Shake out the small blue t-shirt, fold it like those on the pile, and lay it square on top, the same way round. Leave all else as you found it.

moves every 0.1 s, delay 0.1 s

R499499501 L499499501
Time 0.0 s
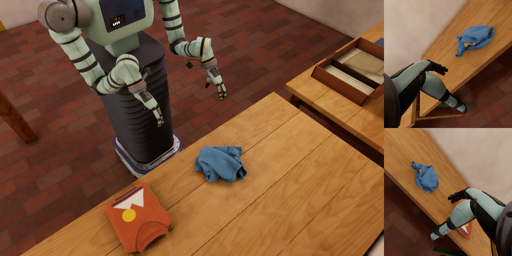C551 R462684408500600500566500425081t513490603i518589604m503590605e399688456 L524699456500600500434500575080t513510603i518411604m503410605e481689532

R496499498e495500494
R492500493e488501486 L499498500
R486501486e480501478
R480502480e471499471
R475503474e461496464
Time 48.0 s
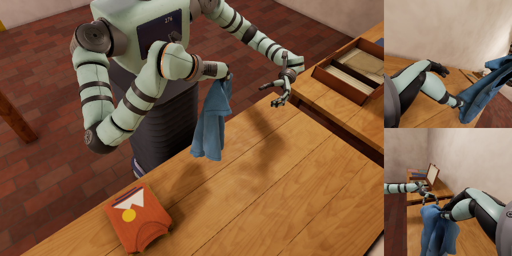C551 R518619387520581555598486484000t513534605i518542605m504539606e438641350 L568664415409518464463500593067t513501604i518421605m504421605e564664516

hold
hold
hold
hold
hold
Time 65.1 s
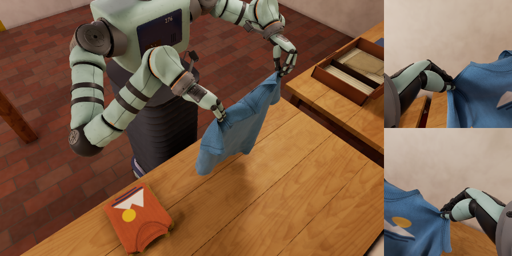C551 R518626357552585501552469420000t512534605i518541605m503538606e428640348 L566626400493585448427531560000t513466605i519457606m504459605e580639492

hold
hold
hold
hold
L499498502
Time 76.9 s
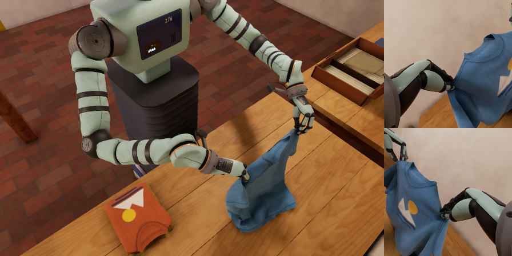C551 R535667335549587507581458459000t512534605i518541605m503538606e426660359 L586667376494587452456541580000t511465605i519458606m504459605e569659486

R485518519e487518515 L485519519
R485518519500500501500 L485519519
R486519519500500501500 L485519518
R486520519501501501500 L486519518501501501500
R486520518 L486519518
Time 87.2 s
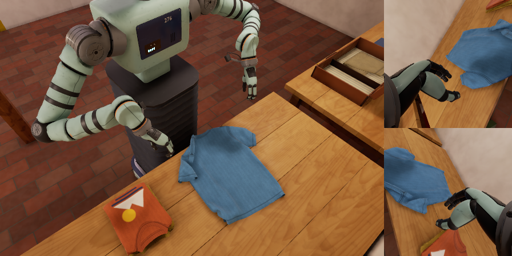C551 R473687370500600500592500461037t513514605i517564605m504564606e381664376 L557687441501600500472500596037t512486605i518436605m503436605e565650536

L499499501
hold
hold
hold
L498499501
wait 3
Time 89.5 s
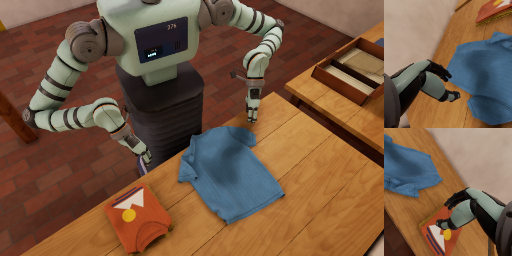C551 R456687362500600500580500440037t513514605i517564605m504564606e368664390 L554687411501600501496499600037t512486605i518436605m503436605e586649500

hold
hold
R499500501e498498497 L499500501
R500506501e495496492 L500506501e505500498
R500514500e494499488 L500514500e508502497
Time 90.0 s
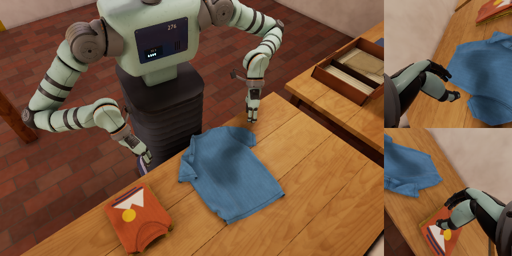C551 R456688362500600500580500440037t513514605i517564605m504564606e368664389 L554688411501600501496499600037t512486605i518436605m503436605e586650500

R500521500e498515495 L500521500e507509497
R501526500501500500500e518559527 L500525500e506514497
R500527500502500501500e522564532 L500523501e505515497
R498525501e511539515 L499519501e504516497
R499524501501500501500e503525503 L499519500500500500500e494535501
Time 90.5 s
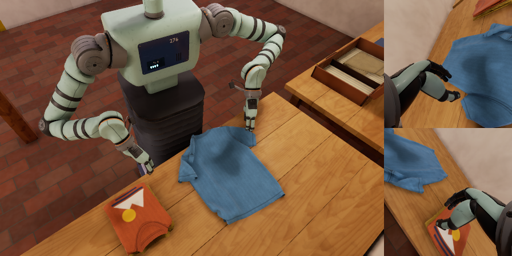C551 R456702362499600502580502440037t513514605i517564605m504564606e372681395 L555701411501600501496499600037t512486605i518436605m503436605e589655499

R499524500502500501500e502522499 L499520500501500501500e488545504
R499524500502500501500e501521498 L500521501502500501500e492537502
R500525500502500501500e501521498 L500524501502500500500e498528499
R500525501502500501500e501521498 L500525501502500501500e500524497
R499521501501500501500e501521496 L500521501502500501500e503520496
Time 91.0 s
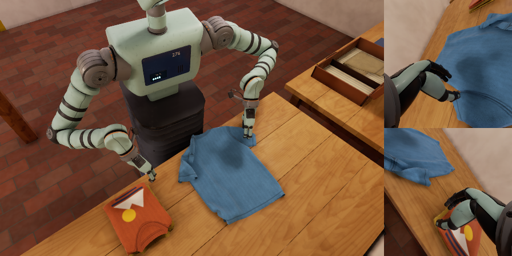C551 R456715362497600505580506440037t513514605i517564605m504564606e373694395 L555712411499600503496497600037t512486605i518436605m503436605e586673499

R499512501501500501500e500515494 L499512501e505513496
hold
hold
L499499501
hold
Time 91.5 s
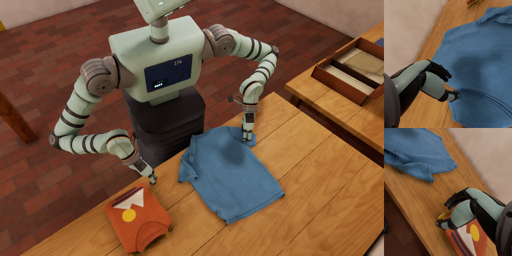C551 R456721362496600507580508440037t513514605i517564605m504564606e373700393 L555719411499600505496495600037t512486605i518436605m503436605e588679498

hold
R502498500500498500500 L501498495500502500500
R503496501499496499500 L501496490499504499500
R505495502499494499500 L500494484499507498500
R507494503499492499500 L500493479498509497500
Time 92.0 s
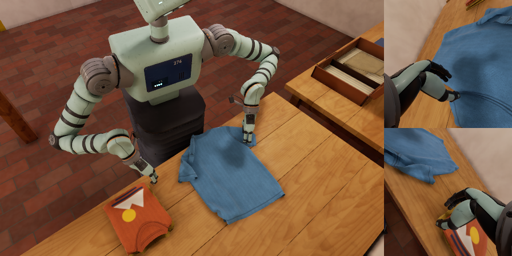C551 R457720362496600506582507443037t513514605i517564605m504564606e373700392 L555718408500600504500496600037t512486605i518436605m503436605e589679496

R511493503499489499500 L500493472498512497500
R513493504499487499500 L499492467498514496500
R514493503499486498500 L497492464497515496500
R515493503499486498500 L495493464497515496500
R516494504499486498500e514502487 L493494464497515496500
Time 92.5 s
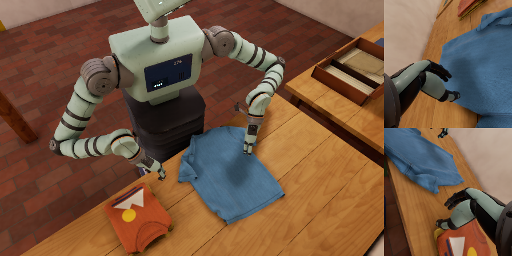C551 R463717364497600504592504461037t513514605i517564605m504564606e376699385 L555715392506600501522498597037t512486605i518436605m503436605e592681479

R517495505499486498500 L492494464497515496500
R518496505499486498500 L491495465497515496500
R518496505499486498500 L490497465497514496500e490507465
R519497504499487499500 L488498465497514497500
R519498504499487499500 L486498465496514497500
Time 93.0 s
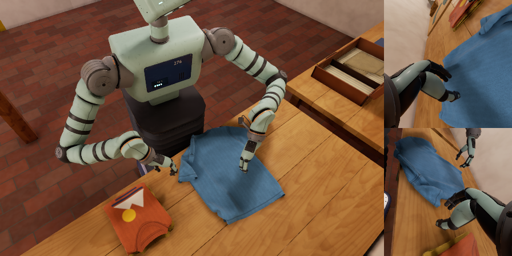C551 R474715366499600501599501489037t513514605i517564605m504564606e384699378 L551713370514599493551499586037t512486605i518436605m503436605e589683458

R520500505500486499500 L484500464496514497500
R522500505500486499500e523504489 L483501464496514497500
R523501504500486499500e526504489 L481502463496513497500
R523502505500486500500e526502489 L479503463496513497500
R524502505500486500500e527501490 L477504463496513497500
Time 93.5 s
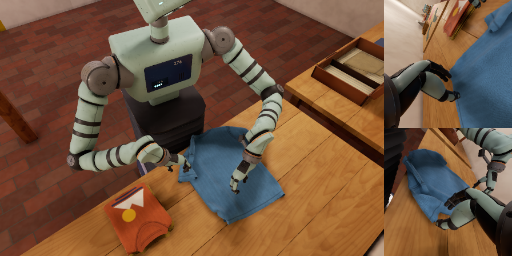C551 R487716368500600500599500516037t513514605i517564605m504564606e396700371 L541714348516597483572500569037t512486605i518436605m503436605e581684438

R525503505500487499500 L476505464496513498500
R522503504500489499500 L478505468497511498500
R518502503500491500500 L482504474497509498500
R513502503500493500500 L485503482497506498500
R509501503500495499500 L489502488498504499500
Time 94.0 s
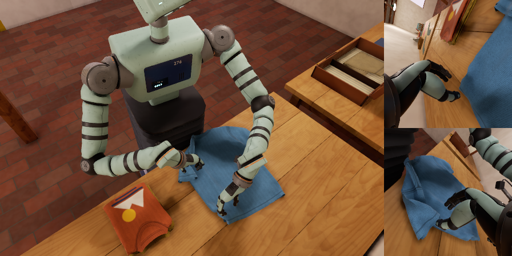C551 R498718370500600500593500537037t513514605i517564605m504564606e410700366 L530717330516596475585500552037t512486605i518436605m503436605e568682421

R505499502 L495500494
R502499502500499500500
hold
hold
hold
L499499501
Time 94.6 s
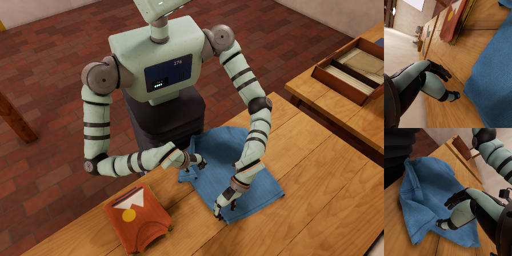C551 R501719370500600501591500541037t513514605i517564605m504564606e413700366 L528718327515595473587500550037t512486605i518436605m503436605e565681418

hold
R499498502
hold
hold
hold
R500501500t500504500i500495500m500494500 L500500501t500495500i500505500m500505500
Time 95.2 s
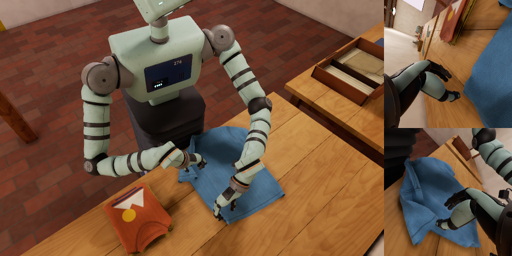C551 R500719371500600501591500541037t513514605i517564605m504564606e413700366 L528718327515595473587500550037t512486605i518436605m503436605e565681418

R500503500 L500503501
R500505501t500504500i500495500 L500507500t500494500i500505500m500505500
R499508501t500501500i500499500m500499500 L500509500500501500500t500495499m500501500
R499509501t500507499i500496499m500497499 L499510500t501488497i500507498m500504499
R500509501t500502500i500499500m500499500 L499510499t500499500i500501500m500501500
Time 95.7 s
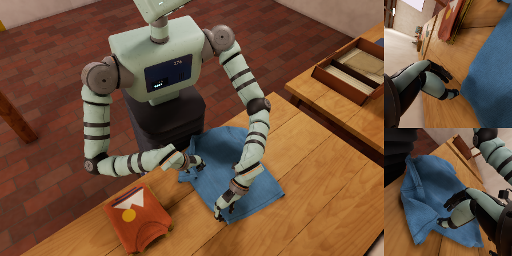C551 R500722370500600501591500541028t513518605i517559605m504559606e412701367 L528722327515595473587500549025t513479605i518442605m504441605e563683418

R500509501t500504499i500497499m500498499e501507508 L499509499
R499509501499501500500t500499500i500501500m500501500 L500510500
R500508501 L500510500
R500508501i500501501 L500510499t500501500
R499509501 L499510499
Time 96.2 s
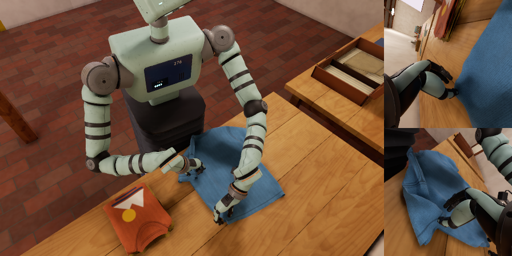C551 R500728370500600500592500540024t513521604i517557605m504558605e412705371 L528728326515595473587500549023t512478605i518443605m504442605e561685417

R499508501 L499509500
R500506501 L500506500
R500504501 L500504500
L500501501
hold
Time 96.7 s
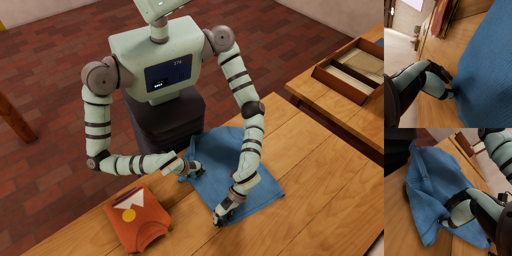C551 R500732370500600500592500540024t513521604i517557606m504558605e411706373 L528733325515595473587500549024t512479605i518443605m504442605e559686417

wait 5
L500498502
hold
hold
hold
hold
L500499500
hold
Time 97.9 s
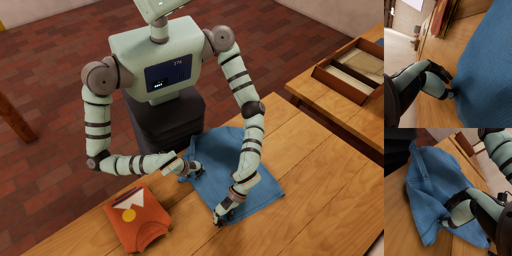C551 R500732370500600500592500540024t513521604i517557606m504558605e411706373 L528733325515595473587500549024t512479605i518443605m504442605e559686417

L500499501
L500500501
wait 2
L500500501
hold
Lt501501500
hold
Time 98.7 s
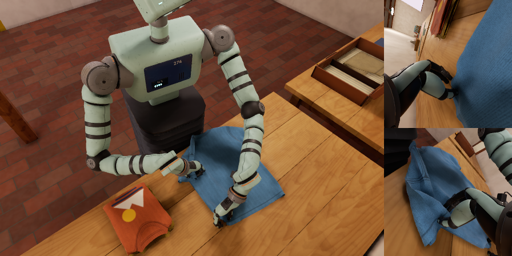C551 R500732370500600500592500540024t513521604i517557606m504558605e411706373 L528733325515595473587500549024t513479604i518443605m504442605e558686417

hold
Rt500504500i500494500m500495500 Lt500495500i500505500m500505500
L500500501
Rt500504500i500494500 Lt500495500m500505500
Rt500504500i500494500m500495500 Lt500495500i500506500m500505500
Ri500494500m500495500 Lt500495500i500506500m500505500
Rt500503500i500494499m500495500 Lt500495500i500506500m500505500
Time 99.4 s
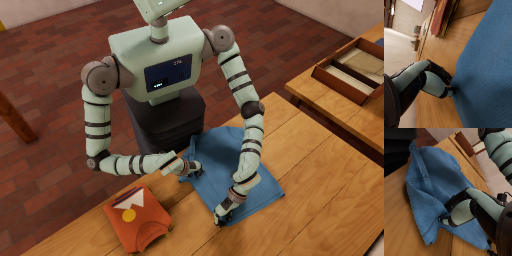C551 R500732370500600500592500540013t513525604i517550606m504552605e411706373 L528733325515595473587500549013t512474605i517447606m504449605e558686417

Rt500504500i500493499m500495500 Lt500495500i500507500m500505500
Rt500504500i500494499m500495500 Lt501495500i500507499m500505500
Rt500504500m500495500 Lt501494500i500508499m500505500
Rt500505500i500495499m500495500 Lt501494500i500509498m500506500
Rt500505500m500495500 Lt500493499m500506499
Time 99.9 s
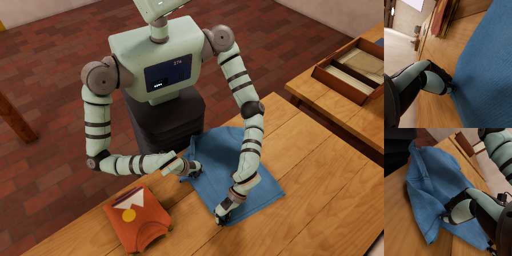C551 R500732370500600500592500540003t513529605i518543605m504545605e411706373 L528733325515595473587500549002t512469605i517453606m504455606e558686417

Rt500506500m500494500 Lt500492499i500508497m500506499
Rt500508497m500497498 Lt502484494i499511496m500505497
Rt501522491i498487494m500492495 Lt504472487i498518492m501508495
Rt503533484i497479489m501488493 Lt506463480i497524488m501511493
Rt504535482i496477488m501487493 Li497524487
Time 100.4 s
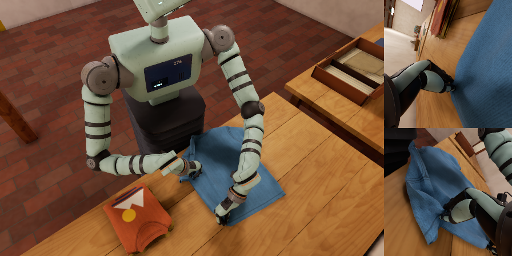C551 R500732370500600500592500540000t513530605i520541605m502542606e411706373 L528733325515595473587500549000t512467605i518456606m504459605e558686417

Ri494479489 Lt506465481
Rt504535482i496478488
Rt504536481
hold
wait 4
R499496501
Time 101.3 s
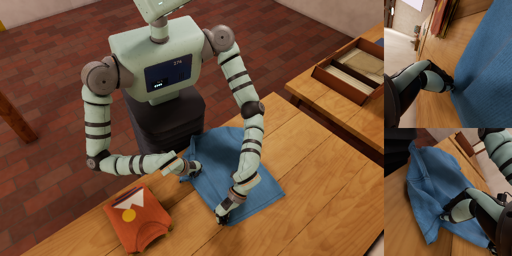C551 R500732370500600500592500540000t513530605i518541605m505542606e411706373 L528733325515595473587500549000t511465605i518458606m504459605e558686417

R498492501 L500499501
R496488501 L500497501
R495484501m500487492 L499495502
R493482501 L499494502t505469483i497521489m500510494
R491483502500499500500e495494494 L499494501t504476489i497516493m500507496
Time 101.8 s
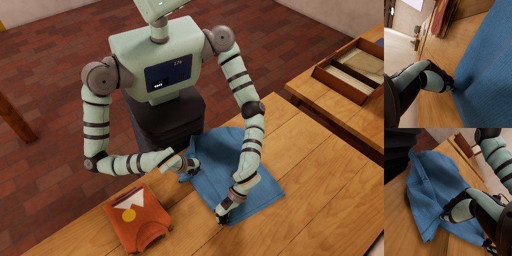C551 R498726371500600500592500540000t512530605i518541605m504542606e410704371 L528732325515595473587500549000t511465605i518458606m504459605e559686417

R491487502e495496497 L499493501t503482493i498512495m500505497
R490491501500501500500 L499493501
R490495501500503500500 L499494501
R489498501500505500500 L499495501
R488499501500506501500 L499495500
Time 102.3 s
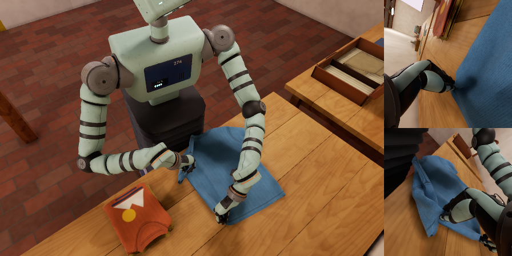C551 R493722371500600500593500537000t512530605i518540605m503542606e405702370 L528730325515595473587500549000t511466605i518458606m504459605e559685417

R488499502500506501500 L499495500
R487500501500506500500 L498495500
R486500501500506500500 L498495500
R485501501500506500500 L497496499
R485502501500506500500i497479488 L497496499
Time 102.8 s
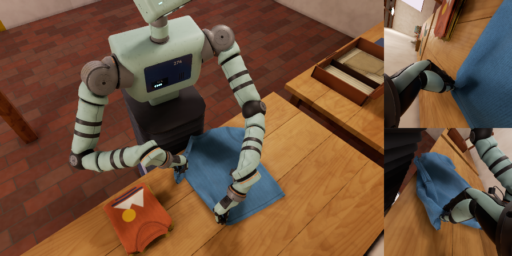C551 R485722371500600500597500526000t512530605i518540605m503542606e397702373 L527728324515595473587500549000t511466605i518457606m504459605e559684416

R486501500500505500500e487502511 L497497499
R487501500500504501500 L497497499
R491501501500503501500 L497497499
R494501501500503500500
R497500501
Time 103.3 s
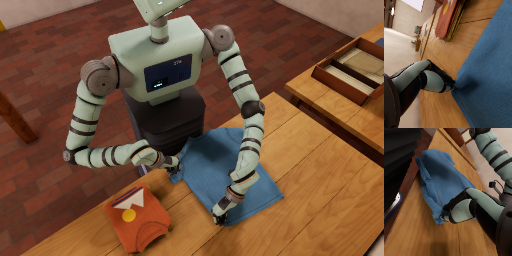C551 R479724370500600500598500518000t512530605i518540605m503542606e390702378 L525727323515595473587500549000t511466605i518457606m504459605e558683415

hold
hold
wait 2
R498498504500501500500 L501497501
R496498508500502500500 L501495502
R494497512500503500500 L502494503
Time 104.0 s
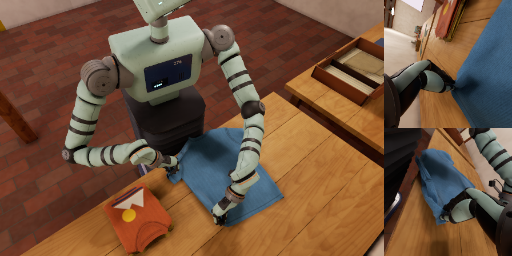C551 R478724371500600500599500516000t512530605i518540605m503542606e388703380 L525727323515595473587500549000t511466605i518457606m504459605e558683414

R494496514500505500500 L503494503499500501500
R497494515500505500500 L504494503499500502500
R501491514500504501500 L505494504499500503500
R506487512500502503500 L506495504498501503500
R510483510500498505500e521497478 L506495504498502503500
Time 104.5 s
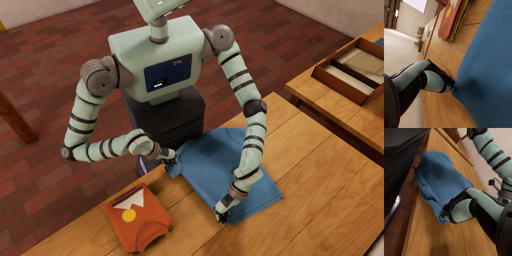C551 R476721378499600500600501508000t512530605i518540605m503542606e386703383 L527724324512595472587504549000t511466605i518458606m504459605e560683416

R513481510500496505500e527494472 L506495504498501504500
R514480511500496505500e529490468 L506496505498501504500
R514482511500497505500e530488470 L507497505498501503500
R515484511499497505500e531488474 L507496505498501503500
R517486512499496504500e533488478 L507496506498501504500
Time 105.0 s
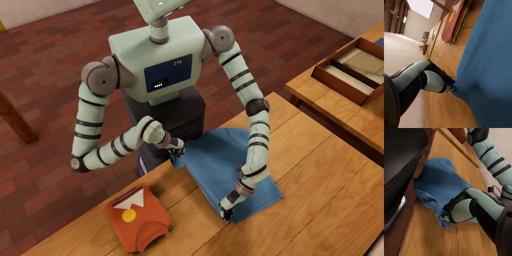C551 R483711383489599498598511514000t512530605i518540605m503542606e400699368 L531723326505595468588511547000t511466605i518458606m504459605e563685420

R519487512500496504500e534489481 L508496506498502504500
R520488511500496504500 L509497506498502503500
R521489511500496503500 L509497506498501503500
R521492511500496503500 L509498506498501503500
R520494511499496503500 L508498505498501504500
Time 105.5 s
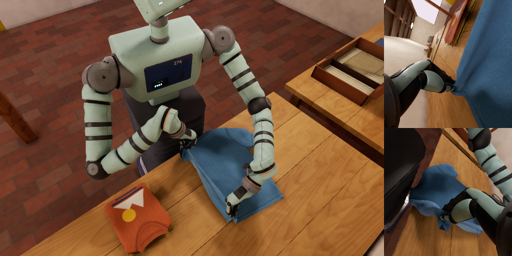C551 R494706389482598496596518521000t512530605i518540605m503542606e419692358 L535722328498593464588518544000t511466605i518458606m504460605e566687424

R520497511499497504500e531494498 L507499505498501504500
R520500511499497504500 L506500505498501503500
R519502511499497504500 L506500505498502503500
R518503510499497504500 L506500505498501503500
R515504509499497503500 L505500504499501503500
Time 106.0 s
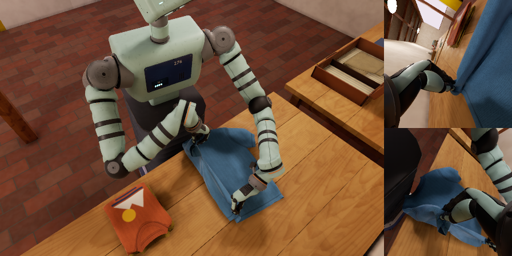C551 R505706395474596493592527527000t512530605i518540605m503542606e437688356 L539722331491592461588526541000t511466605i518458605m504460605e568689427

R512504508499498502500 L503500503499501502500
R509503506500499501500 L502500502
R506502504500499501500e507505506 L501499502499500501500
R503501502e504504505 L500499501
hold
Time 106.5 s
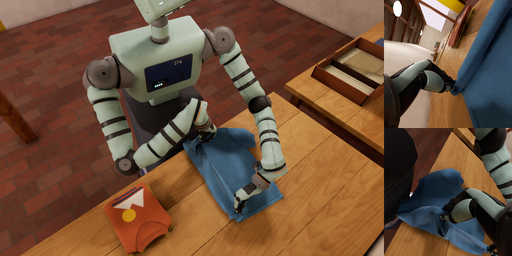C551 R510708398470595491590531529000t512530605i518540605m503541606e445687359 L541723332488591459587529540000t511466605i518458605m504460605e568690429

hold
hold
hold
R501500502 L500498502
R505502504499499501500 L501499502499501501500
R508505506499499503500 L502500502499501502500
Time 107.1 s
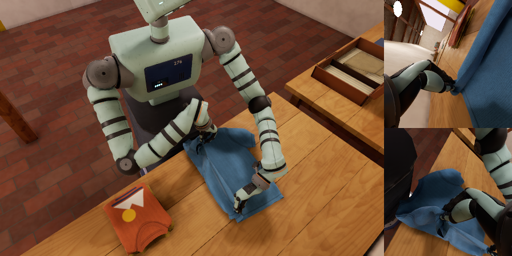C551 R511709398470595491590531529000t512530605i518540605m503541606e446688359 L541723332488590459587530539000t511466605i518458605m504460605e568690429

R511508507499499504500 L502500503499501503500
R512509508498499503500 L503501503498501503500
R512510508498499503500 L504502503498501502500
R511511508498498504500 L503502504498501502500
R510512507498498503500e512506512 L503502504498501503500
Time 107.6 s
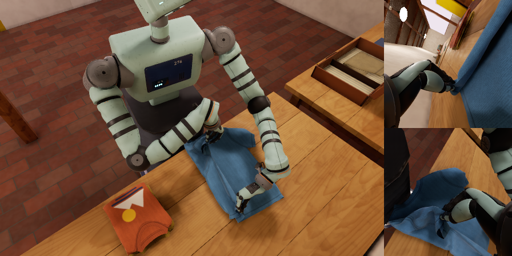C551 R518715402463592487587539530000t512530605i518540605m503541606e453687363 L543724333483588457586535536000t511466605i518458605m504460605e568692430

R509513506499499502500e508508513 L504503503498501503500
R508513506499499502500e507507512 L504503503499501503500
R507514505499499502500 L503503503499501503500
R507515506499499502500 L503505503498501502500
R506514505499498501500 L504505503498501502500
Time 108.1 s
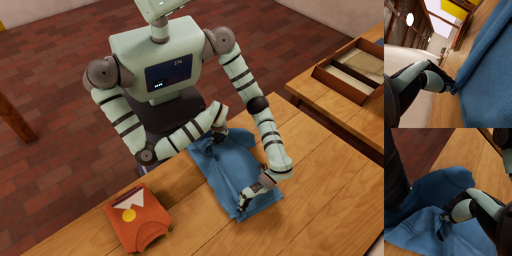C551 R523723405458590484584545532000t512530605i518540605m503541606e459690370 L545727334476586454585541533000t511466605i518458605m504460605e567693431

R505513504499498501500 L504505504499501502500
R503511503 L503504503499501502500
R502507502500500501500 L501502502
R500503501
hold
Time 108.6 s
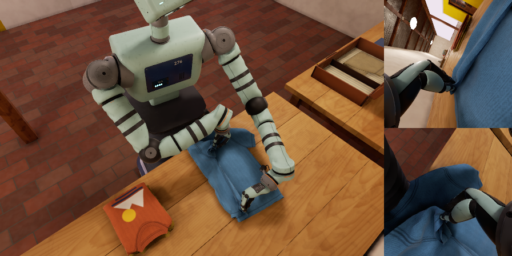C551 R525730406456588483582547533000t512530605i518540605m503541606e461692374 L547730335473584453584545531000t511466605i518458605m504460605e566694431

hold
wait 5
Rt505532484i497482490m502490494 L498498500t503483494i499509496m500503498
Rt503517493i499498498m501500497 Lt503495497i500500499m499495500
Rt501498498i500512500m501513500 Lt502508499i500488500m499489500
Rt501490499i500517500m502516500 Lt502512499i500484500m500484501
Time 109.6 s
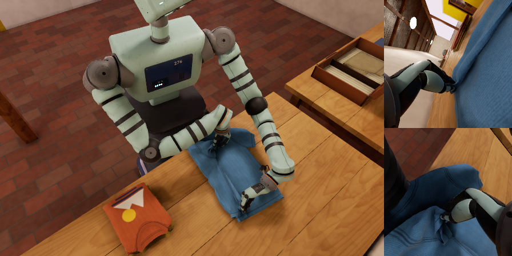C551 R525730406456588483582547533000t512531605i518542605m502542605e461692374 L547730335473584453584544531000t511467605i517458605m504457605e566694431

Rt501487500i500516499m502515500 Lt502514499i500483498m500486500
Ri500511500m501509500 Lt501509500i500490499m500491500
Rt500496500i500504500m500503500 Lt500504500i500497500m500497500
Ri500500501
Rt500501500 Lt500499500
Rm500499500 Lt500499500
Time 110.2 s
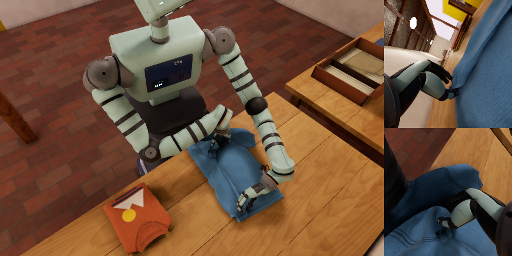C551 R525730406456588483582547533026t513520604i518559605m504558605e461692374 L547730335473584453584544531025t513480604i517442605m503442605e566694431

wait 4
R498498500
hold
hold
hold
R502498502 L502499502
R506498503 L505499504
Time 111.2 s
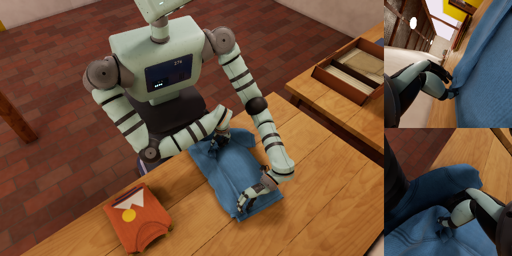C551 R525730406456588483582547533024t513521604i518558606m504558605e461692374 L547730335473584453584544531024t513479604i517442605m503442605e566694431

R509499504e509494502 L508498506
R512498505500500499500e512488499 L510497508
R515497505500500498500e513485498 L513497509500500499500
R517496506501500496500e512486498 L514496509501499497500
R517493507502500494500e510487497 L515494510503498496500
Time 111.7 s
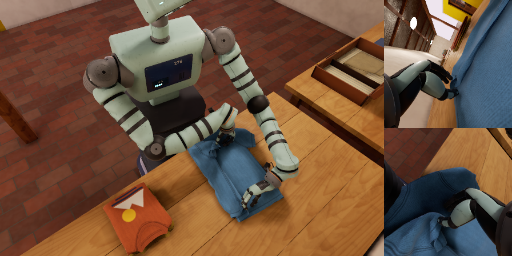C551 R532729408457589483582546533024t513521604i518558606m504558605e467687374 L552730338473584453584544531024t513479604i517442605m503442605e568694434

R515491507503500492500e507487495 L514492510504498494500
R513490506503501492500e505487494 L514491509503498494500
R511490506502502492500e504488494 L513491509503498494500
R510490506502502492500e503488494 L513491509504498494500
R509489506503502493500e503489494 L513491508504498494500
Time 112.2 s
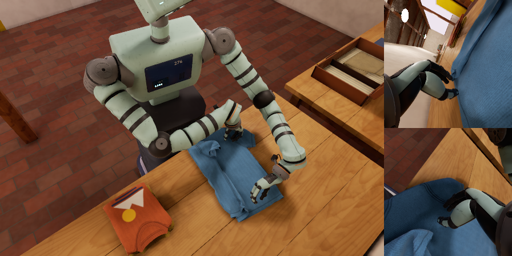C551 R541726412469594487588534533024t513521604i518558606m504558605e471679372 L561727344484589457587533537024t513479604i517442605m503442605e575692440

R509490505503503493500e502493496 L513491508503498494500
R509490505502503493500e502493496 L513491508503498493500
R508489506502502492500e502490495 L512490508503498493500
R507489506503502492500 L511490508504498494500
R506489505503503493500 L511489508504498494500
